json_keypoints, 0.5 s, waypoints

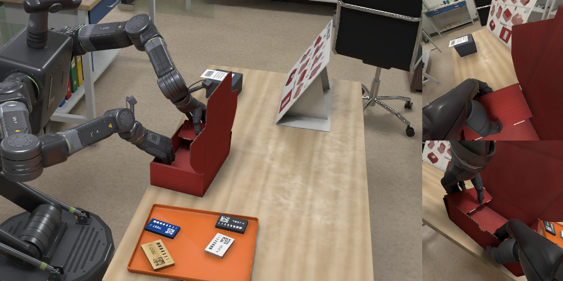R 503 -186 38, 1 34 -94, 100 5 3, 0, tips 17 44 123, 20 58 127, 4 54 126, -13 50 121, -28 50 109. L 618 -58 71, 33 -23 -91, -16 -97 18, 57, tips 10 -11 125, 21 -81 126, 5 -84 125, -12 -84 122, -26 -97 106. Base. Camera 786 -1613 1017, -8 84 -53, 99 12 4
{"right": {"points": [502.1, -225.9, 151.4, 493.3, -186.0, 38.1, 513.2, -185.0, 38.6], "thumb": [17.3, 43.9, 123.3], "index": [20.5, 57.9, 126.6], "middle": [3.7, 54.2, 125.8], "ring": [-13.0, 49.6, 121.1], "little": [-27.9, 50.3, 109.2]}, "left": {"points": [578.3, -31.0, 180.5, 612.1, -95.3, 77.6, 624.7, -20.9, 63.8], "thumb": [10.2, -10.6, 124.5], "index": [21.1, -81.1, 125.7], "middle": [4.6, -83.6, 125.2], "ring": [-11.7, -83.9, 121.5], "little": [-26.2, -97.4, 105.8]}, "base": [0.0, 0.0, 0.000]}

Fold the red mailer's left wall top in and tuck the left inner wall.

{"right": {"points": [503.2, -220.6, 146.6, 493.5, -180.9, 33.3, 513.5, -179.6, 33.8], "thumb": [13.2, 58.9, 116.3], "index": [20.4, 46.9, 122.6], "middle": [4.3, 50.2, 124.3], "ring": [-12.2, 48.1, 120.4], "little": [-27.7, 50.9, 109.1]}, "left": {"points": [562.9, -19.5, 177.5, 604.6, -71.0, 72.8, 607.6, -10.3, 62.3], "thumb": [15.0, -40.7, 119.5], "index": [21.0, -70.1, 124.7], "middle": [4.6, -82.8, 125.2], "ring": [-11.8, -81.2, 121.4], "little": [-27.6, -95.7, 106.2]}, "base": [0.1, 0.0, 0.000]}
